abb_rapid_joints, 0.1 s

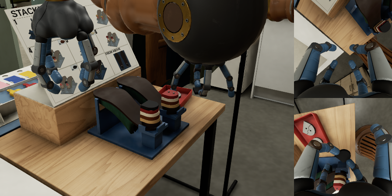R joints 9 -18 18 98 10 -78 -149, 366 -405 95, 9 5 -99, -53 85 0, 37, tips 0 -27 162, 116 0 177, 0 29 162, -89 0 184. L joints -32 5 8 101 -1 -106 108, 530 39 268, 0 0 -100, -10 -99 0, 65, tips 0 42 179, 42 0 179, 0 -42 179, -42 0 179. Torso joints 801. Camera 59 504 529, 45 -78 -44, -87 -49 -1
T_ROB_R: MoveAbsJ [8.6,-17.8,17.5,98.2,10.4,-77.9,-149.0], vmax, fine, tool0;
T_ROB_R: g_MoveTo 36.7;
T_ROB_R: Set_thumb [0.0,-27.4,162.3];
T_ROB_R: Set_index [115.5,0.1,176.6];
T_ROB_R: Set_middle [0.2,28.9,162.1];
T_ROB_R: Set_ring [-89.2,0.4,184.5];
T_ROB_L: MoveAbsJ [-32.0,5.3,8.5,100.9,-0.7,-106.1,107.5], vmax, fine, tool0;
T_ROB_L: g_MoveTo 64.6;
T_ROB_L: Set_thumb [0.0,42.4,178.9];
T_ROB_L: Set_index [41.9,-0.4,179.0];
T_ROB_L: Set_middle [-0.1,-41.8,179.2];
T_ROB_L: Set_ring [-42.1,-0.1,178.8];
Set_torso [801.2];

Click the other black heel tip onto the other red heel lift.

T_ROB_R: MoveAbsJ [9.6,-19.1,15.5,104.4,9.6,-82.3,-140.4], vmax, fine, tool0;
T_ROB_R: g_MoveTo 22.0;
T_ROB_R: Set_thumb [0.0,-18.5,156.5];
T_ROB_R: Set_index [115.6,0.1,176.5];
T_ROB_R: Set_middle [0.2,14.7,153.4];
T_ROB_R: Set_ring [-88.8,0.4,184.5];
T_ROB_L: g_MoveTo 64.8;
T_ROB_L: Set_thumb [0.0,41.8,178.9];
T_ROB_L: Set_index [42.1,-0.4,178.9];
T_ROB_L: Set_middle [-0.1,-41.9,179.2];
T_ROB_L: Set_ring [-41.8,-0.1,178.8];
